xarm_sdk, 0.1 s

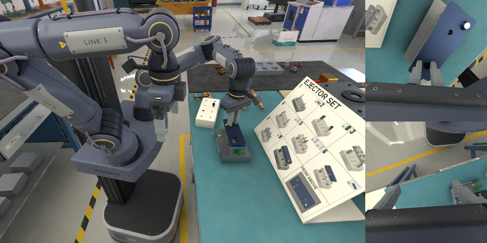R 302 -243 280, 0 0 -100, 0 100 0, 110. L 483 16 109, 0 0 -100, -75 -66 0, 17. Base. Camera 433 -616 589, -19 76 -62, 97 22 -2
right.set_servo_cartesian([302.5, -242.8, 280.3, 180.0, -0.1, 180.0])
right.set_gripper_position(850)
left.set_servo_cartesian([483.2, 16.5, 109.2, 179.8, -0.1, -48.8])
left.set_gripper_position(129)
base.move(0.0, 0.0, 0.0)

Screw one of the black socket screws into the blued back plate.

right.set_servo_cartesian([302.1, -242.9, 280.4, 180.0, -0.1, 180.0])
left.set_servo_cartesian([482.0, 16.3, 110.0, 179.8, -0.1, -48.5])
left.set_gripper_position(203)
